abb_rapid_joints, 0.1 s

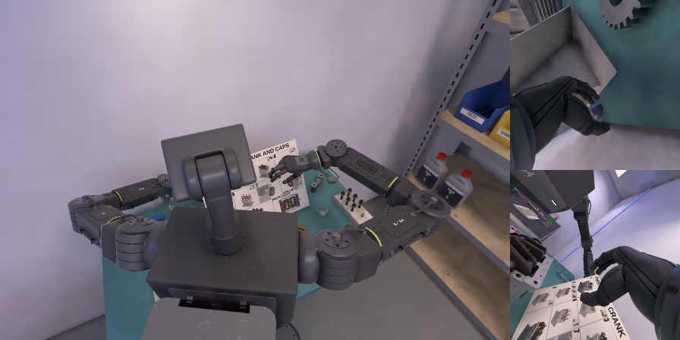R joints 69 59 -74 109 151 -58 -88, 406 -86 297, -7 63 -78, -32 72 61, 44, tips 13 11 104, 20 67 105, 5 67 105, -8 34 56, -18 33 50. L joints 51 61 -82 88 -44 32 18, 530 231 57, 77 -30 -56, 48 85 21, 43, tips 13 -12 105, 20 -67 105, 5 -67 105, -9 -33 56, -18 -33 50. Torso joints 732. Base. Camera -206 -99 976, 69 10 -72, 10 -99 -4
T_ROB_R: MoveAbsJ [69.2,59.4,-74.0,108.9,151.4,-58.4,-88.5], vmax, fine, tool0;
T_ROB_R: g_MoveTo 44.0;
T_ROB_R: Set_thumb [12.5,10.8,104.3];
T_ROB_R: Set_index [19.9,67.5,105.2];
T_ROB_R: Set_middle [4.8,67.3,105.1];
T_ROB_R: Set_ring [-8.2,34.1,55.7];
T_ROB_R: Set_little [-18.1,33.1,49.7];
T_ROB_L: MoveAbsJ [51.4,61.0,-82.1,87.9,-43.6,32.3,17.7], vmax, fine, tool0;
T_ROB_L: g_MoveTo 43.2;
T_ROB_L: Set_thumb [12.8,-11.5,104.7];
T_ROB_L: Set_index [19.7,-67.4,105.2];
T_ROB_L: Set_middle [5.4,-67.2,104.9];
T_ROB_L: Set_ring [-8.9,-33.5,55.7];
T_ROB_L: Set_little [-17.9,-33.0,50.3];
Set_torso [732.2];
Set_base [0.0,0.0,0.0];

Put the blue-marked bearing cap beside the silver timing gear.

T_ROB_R: g_MoveTo 43.9;
T_ROB_R: Set_thumb [12.6,10.4,103.9];
T_ROB_R: Set_index [19.9,67.7,105.3];
T_ROB_R: Set_ring [-8.2,34.1,55.6];
T_ROB_R: Set_little [-18.0,33.1,49.7];
T_ROB_L: MoveAbsJ [52.0,59.8,-82.5,87.3,-44.2,31.9,18.6], vmax, fine, tool0;
T_ROB_L: g_MoveTo 43.0;
T_ROB_L: Set_thumb [13.0,-11.5,104.7];
T_ROB_L: Set_index [19.9,-67.6,104.5];
T_ROB_L: Set_middle [5.4,-67.4,105.0];
T_ROB_L: Set_ring [-8.3,-33.8,55.2];
T_ROB_L: Set_little [-17.6,-33.3,50.0];
